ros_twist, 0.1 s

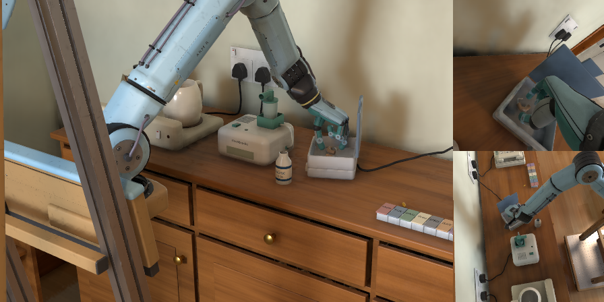R 847 -220 907, 0 0 -100, 55 -83 0, 20, tips 15 22 124, 15 72 126, 7 43 71, -10 41 61, -22 39 55. Camera -697 -1053 1641, 73 56 -39, 60 -80 -3

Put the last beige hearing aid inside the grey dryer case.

twist: {linear: {x: -0.038, y: 0.014, z: 0.163}, angular: {x: 0.00, y: 0.00, z: 0.00}}
gripper: {position: 0.020}
thumb: {thumb_x: 0.000, thumb_y: 0.000, thumb_z: 0.000}
index: {index_x: 0.000, index_y: 0.000, index_z: 0.000}
middle: {middle_x: 0.000, middle_y: 0.000, middle_z: 0.000}
ring: {ring_x: 0.000, ring_y: 0.000, ring_z: 0.000}
little: {little_x: 0.000, little_y: 0.000, little_z: 0.000}
